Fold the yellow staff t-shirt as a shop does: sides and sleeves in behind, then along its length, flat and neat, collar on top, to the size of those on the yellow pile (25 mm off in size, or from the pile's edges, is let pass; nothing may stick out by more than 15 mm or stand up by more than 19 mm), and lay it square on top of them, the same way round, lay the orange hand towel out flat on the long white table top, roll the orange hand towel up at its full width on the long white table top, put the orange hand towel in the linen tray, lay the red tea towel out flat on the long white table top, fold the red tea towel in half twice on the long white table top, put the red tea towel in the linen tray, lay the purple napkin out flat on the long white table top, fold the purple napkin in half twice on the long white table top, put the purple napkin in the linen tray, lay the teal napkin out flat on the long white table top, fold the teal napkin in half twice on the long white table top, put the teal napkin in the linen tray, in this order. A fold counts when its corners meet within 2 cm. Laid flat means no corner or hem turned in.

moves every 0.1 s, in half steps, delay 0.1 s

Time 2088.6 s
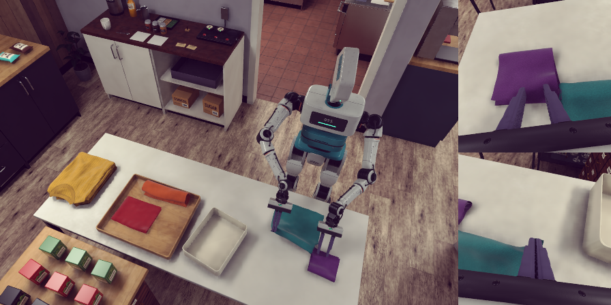C550 R564913446479574436405499531002e553837555 L629928420478574436406501533038e700876513

hold
hold
R512480500498496500500
R526458502494492502500
R532450503494490502500
R532454503494490502500e488472504
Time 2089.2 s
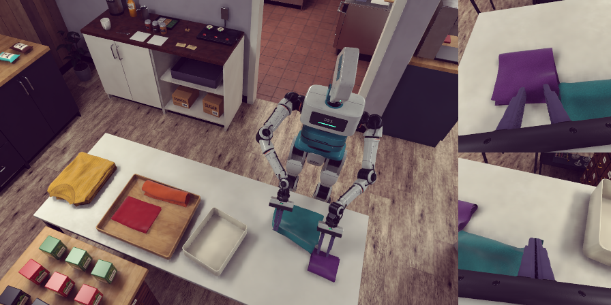C550 R568907447481572434404499527002e550833557 L629928420478574436406501533038e700876513

R534460503494492500500
R534468505496494500500
R532470505496494500500
R532470505496492502500
R532472505496494502500
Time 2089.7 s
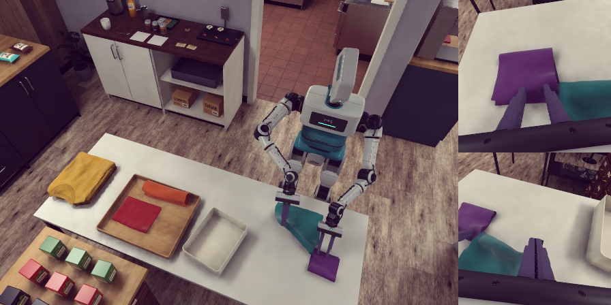C550 R577897448485569429402500520002e549828558 L629928420478574436406501533038e700876513

R532474505496494500500
R520482502
R506494500
hold
hold
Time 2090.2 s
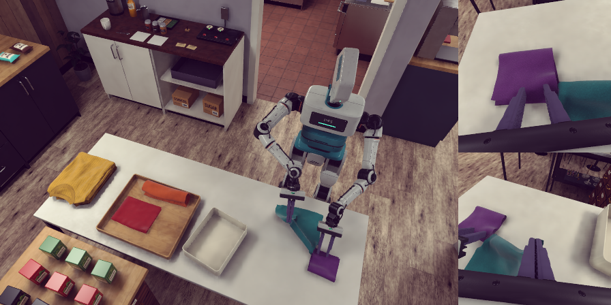C550 R582892449487567427401500517002e548827558 L629928420478574436406501533038e700876513

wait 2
R478522478502508500500
R455544457504516500500e534522477
R447552449504518498500e544528471
R447550453504518498500
R453550469504516500500
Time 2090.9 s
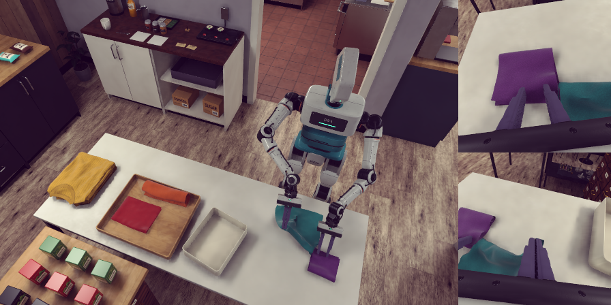C550 R573901440480569431404500528002e557833552 L629928420478574436406501533038e700876513

R462552483502514500500
R466554491502514500500
R468556495504514498500
R474564512510512496500
R481574532514510494500
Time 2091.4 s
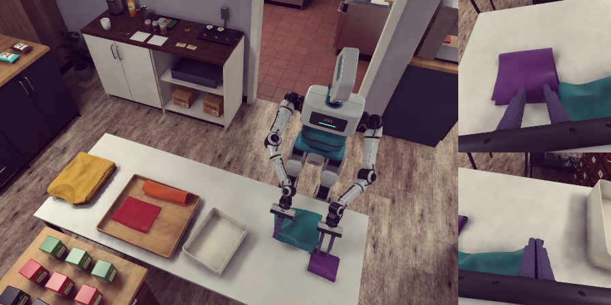C550 R563916437472573437408500540002e566843549 L629928420478574436406501533037e700876513

R489566538512506496500
R497550532510502496500e494512506
R500526518
hold
hold
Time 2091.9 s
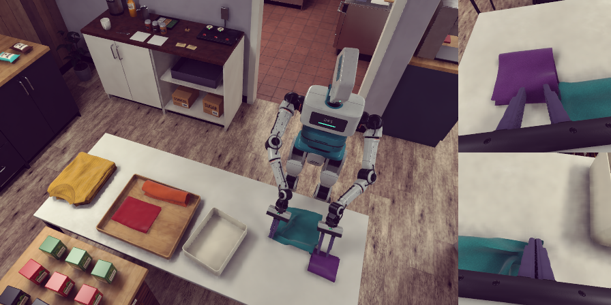C550 R561929445473579444410500543002e566847550 L629928420478574436406501533038e700876513

R500500500
hold
R500500498
R496496486492496504500
R494492476482492508500
R492492472478492508500
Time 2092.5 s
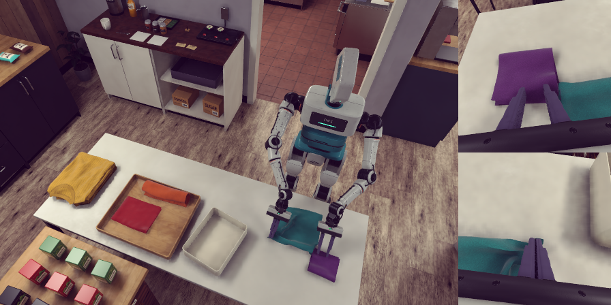C550 R561928443472576441409499542002e565847551 L629928420478574436406501533038e700876513

R492490470478492508500
R494494474482492506500
R498500478486492504500
R500504478488494504500
R500504478488494504500
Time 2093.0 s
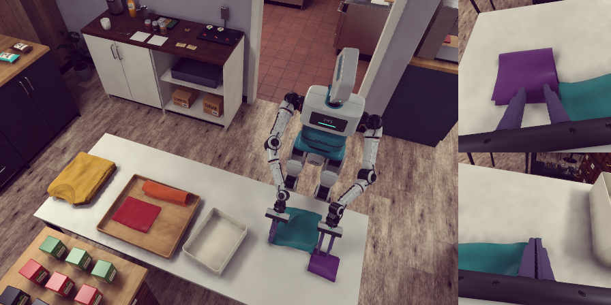C550 R559927436473563427406500535002e566851551 L629928420478574436406501533038e700876513

R500504480488494504500
R500502480490494504500
R498502488
R500502496498500502500
R500500500498500500500
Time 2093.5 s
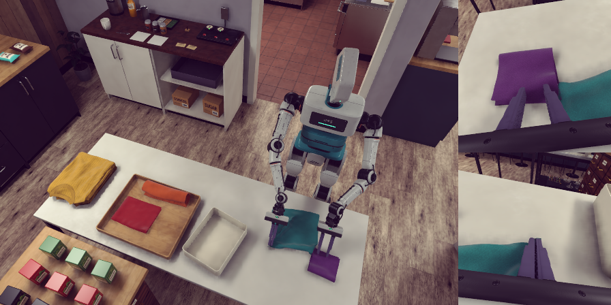C550 R559927431475556421405500531002e570854551 L629928420478574436406501533038e700876513

R500500500
hold
hold
hold
R498504502506500498500
R498508506512500498500
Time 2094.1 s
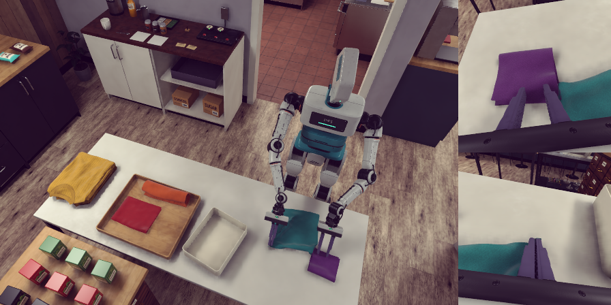C550 R559928432475556421405500531002e570854551 L629928420478574436406501533038e700876513

R500510508514500498500
R500510508512500496514
R498506506508500496507
R496506504504500498513
R494506502
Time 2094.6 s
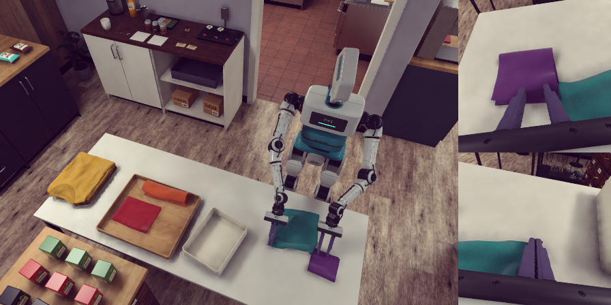C550 R559929433477564427405500530012e570853550 L629928420478574436406501533038e700876513

R496504502500500500507
R494504502
R494504502502500500514
R496504502
R496500502 L502502500
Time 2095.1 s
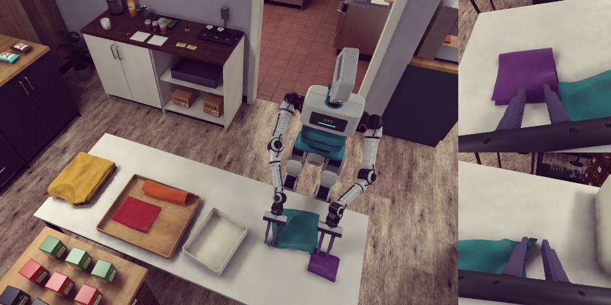C550 R557929434477564427405500530031e570853551 L629928420478574436406501533038e700876513

R498488506e482480500 L502490502
R500474508500500500503 L502476504
R500464508 L500464504
R500464512 L506460504
R497452530504500500500 L526448512502506500500e546494489
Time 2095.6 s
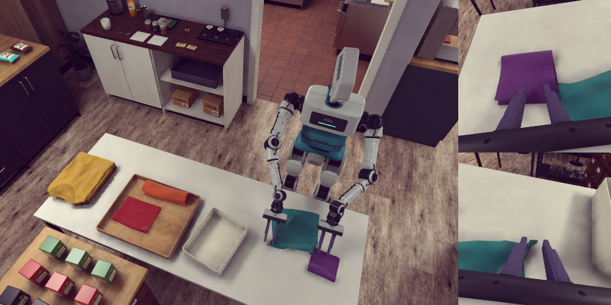C550 R557924436477564427405500530034e562846552 L630923421478574436406501533038e702875512

R491438548510500498500 L550438519502512498500e576492491
R487430558512500496500 L562432523502514498500
R489430560512500496505e439430537 L562432523502514500500
R489432560512500496500 L562434523504514500500
R489432560512500496500 L564434521504514498500
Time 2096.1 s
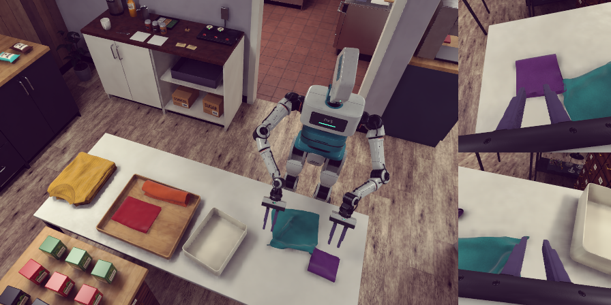C550 R554906449478570432405500531034e544829562 L644905426472575440410501543038e723872511

R489432560512500496500 L564432521502514498500
R491436554512500496505 L558436521502514498500
R495462532508500498497 L534462513
R498488510 L510488504
hold
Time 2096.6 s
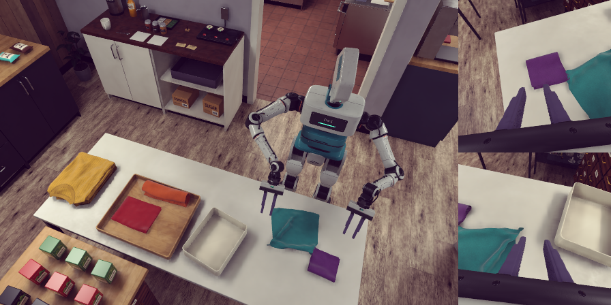C550 R552891462480576438405500531039e536820570 L657891431467576444415501552038e735867511

hold
hold
R500500500
hold
hold
B504500500
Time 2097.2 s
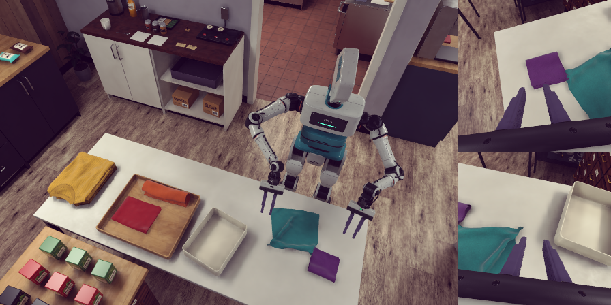C550 R552892462480576439405500531036e536820570 L657891431467576444415501552038e735867511

B514500500
L500502498 B527500500
B540500500
B551500500
B558500500
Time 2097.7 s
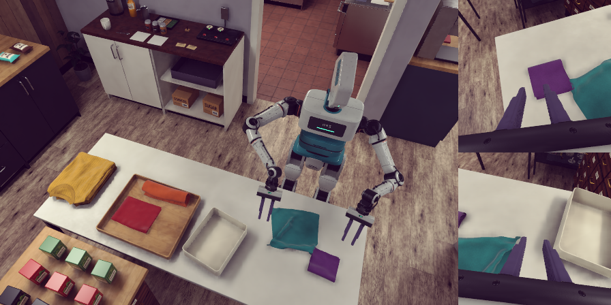C550 R546891447480576438405500531036e530820555 L651891416467576444415501552038e728867496

B560500500
B557500500
B552500500
B544500500
B532500499
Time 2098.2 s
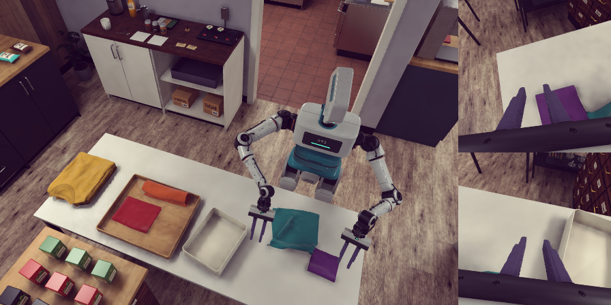C550 R534892419480577439405500531036e518820527 L639891387467576444415501552038e717867468

B518500499
hold
hold
hold
hold
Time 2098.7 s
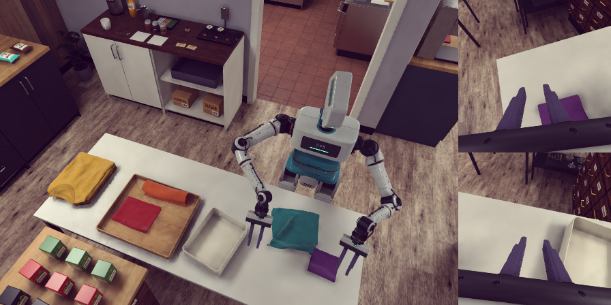C550 R532891415480576439405500531036e517820523 L637891384467576444415501552038e715867464

hold
hold
hold
R506504504504490506500 L492506506494514500500
R514510510508478510500 L484512512486530498500
R518512512508474512500 L484514514484536498500
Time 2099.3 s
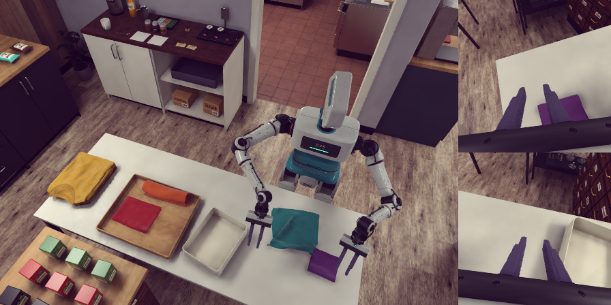C550 R533892415481577439403496526036e516820523 L636892385463575445419503558038e718867465

R514512512508474512500 L482512514484536500500
R514512512508474512500 L482512514484536500500
R514512512508474510500 L482512514486536498500
R514512512508474510500 L482514514486534498500
R514512512508474512504 L482514514484534500500
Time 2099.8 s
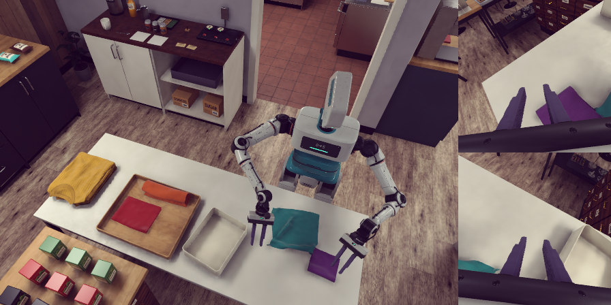C550 R537896419488580441401485500036e516819524 L632896388446567450443515581038e724868469

R514512512510474512500e504490496 L482512516484536500500
R514512512510474512500 L484512516484536498500
R514512510508476512497 L482514516484536498500
R516512512508476512500 L484516516486534498500
R516512512508474512500 L484514516484534500500
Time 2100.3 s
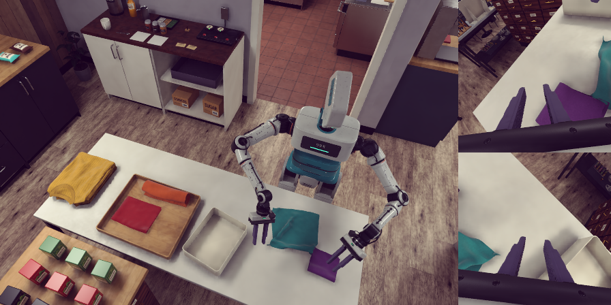C550 R541899422492584446407474475039e517818523 L627900393431561461473528592038e726867470

R514512512508474512500 L484514518484536500500
R512512514508474512500 L484514518484536498500
R514510514510474510500 L484514518484536498500
R514510512510474510500 L484514518484536498500
R514510510508476512500 L486514518484536498500
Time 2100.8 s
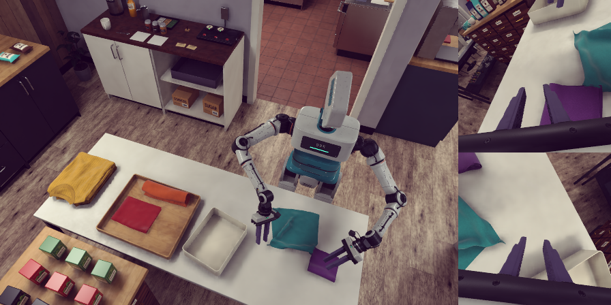C550 R545902426496587452419468450037e518818522 L624904398421557477504542591038e722869470

R512512512508476512500e508494492 L486514518484536498500
R512512512508474512500e508494492 L486516518484534498500
R512512512508474512500e508496492 L486516520484534498500
R514512512508474512500 L486516520486536498500
R514510512508474512500 L488518518486536498500
